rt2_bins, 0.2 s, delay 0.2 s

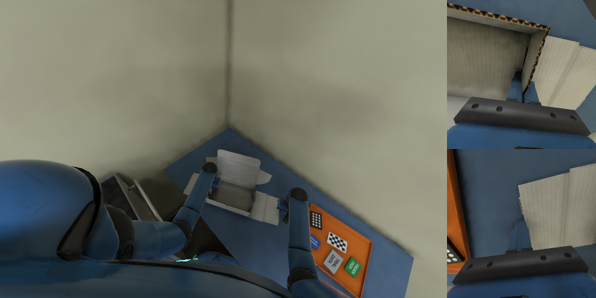R 469 -198 12, 0 4 -100, 3 100 4, 0. L 480 211 15, 1 0 -100, 3 100 0, 7. Base. Camera 99 20 893, 61 19 -77, 30 -95 0

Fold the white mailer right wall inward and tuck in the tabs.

0 128 128 132 134 128 128 255 128 128 127 128 128 128 255 128 128 128
